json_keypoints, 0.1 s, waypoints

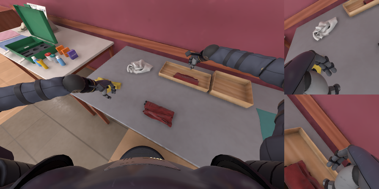R 702 -361 139, 12 -7 -99, 98 -14 13, 27, tips 15 26 124, 24 68 125, 6 68 126, -10 40 66, -21 39 59. L 457 186 118, -6 -17 -98, -95 31 0, 25, tips 15 -27 124, 23 -67 125, 6 -67 125, -10 -40 66, -21 -39 60. Base. Head 0 54. Camera 123 0 584, 58 0 -81, 0 -100 0
{"right": {"points": [686.9, -353.0, 258.3, 678.8, -357.9, 136.3, 724.9, -364.5, 142.6], "thumb": [15.1, 25.9, 124.5], "index": [23.7, 67.9, 125.3], "middle": [6.3, 68.0, 125.5], "ring": [-9.7, 40.5, 66.3], "little": [-20.9, 39.4, 59.3]}, "left": {"points": [463.8, 205.8, 235.7, 435.3, 193.1, 117.6, 478.5, 178.8, 117.5], "thumb": [14.9, -26.6, 124.2], "index": [23.2, -67.0, 125.5], "middle": [6.0, -67.2, 125.4], "ring": [-9.7, -40.5, 66.0], "little": [-21.4, -38.7, 59.7]}, "base": [0.0, 0.0, 0.000], "head": [-0.001, 0.950]}

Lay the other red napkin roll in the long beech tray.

{"right": {"points": [683.7, -349.2, 258.1, 674.3, -354.2, 136.0, 722.6, -361.2, 142.5], "thumb": [15.1, 23.8, 124.5], "index": [23.7, 69.9, 125.4], "middle": [6.3, 70.0, 125.5], "ring": [-9.8, 40.6, 66.4], "little": [-20.7, 39.4, 59.3]}, "left": {"points": [463.5, 206.8, 234.9, 434.9, 193.0, 117.0, 478.4, 178.2, 117.1], "thumb": [14.9, -26.8, 124.4], "index": [23.2, -67.1, 125.5], "middle": [6.8, -67.3, 125.6], "ring": [-9.7, -40.5, 65.7], "little": [-20.8, -38.6, 59.4]}, "base": [0.1, 0.0, 0.001]}
